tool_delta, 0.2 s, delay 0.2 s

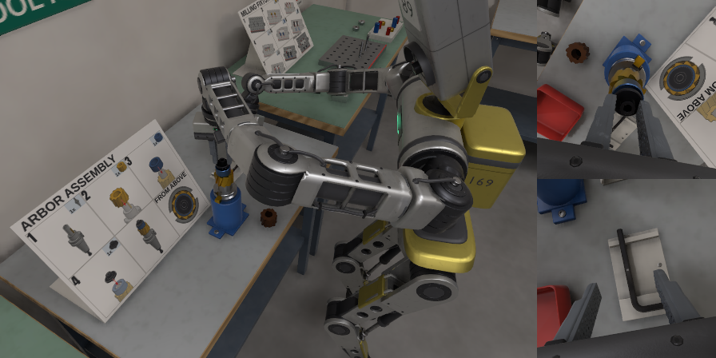R -90 758 920, -24 87 -44, -88 0 48, 60. L -108 604 695, 0 100 0, -100 0 6, 24. Base. Camera 1642, 1 70 72, 100 -1 0

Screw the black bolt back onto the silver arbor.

R500500500 L500500500500500502476
